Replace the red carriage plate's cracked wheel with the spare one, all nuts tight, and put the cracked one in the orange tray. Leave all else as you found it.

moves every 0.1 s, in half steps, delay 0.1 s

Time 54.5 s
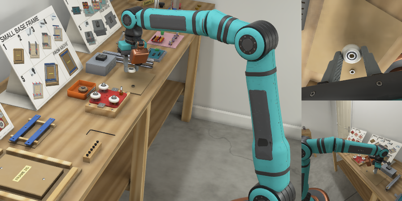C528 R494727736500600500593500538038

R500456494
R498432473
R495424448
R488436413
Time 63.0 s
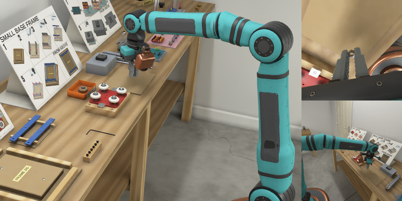C528 R497724717500600500586500551012

R464468383500468500500
R461484372500468500500
R463494378499470502500
R468502389499474502500
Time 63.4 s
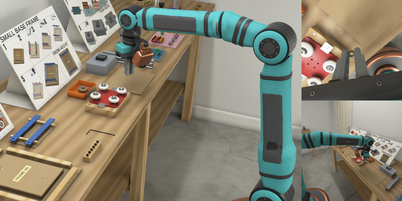C528 R493716704500600501578499563012

R475512412499482501500
R482518435497486500500
R491516462
R496508481
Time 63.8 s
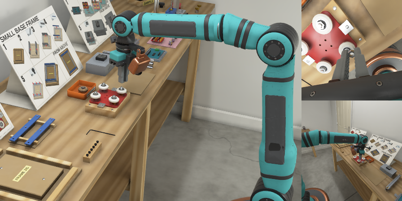C528 R487717686500600500568500573012

hold
hold
hold
hold
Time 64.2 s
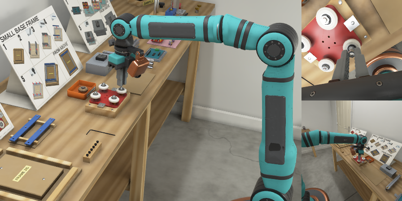C528 R486718684500600499567500574012

R501504499
R501508499
R501512499
R501512499
R501512499
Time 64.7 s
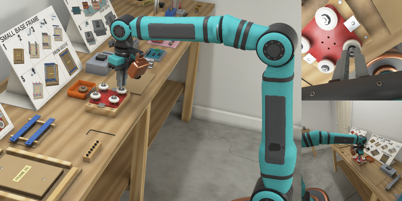C528 R486720684500600499567500574012

R501510499
hold
R501502499501508501500
R501500499500546500500
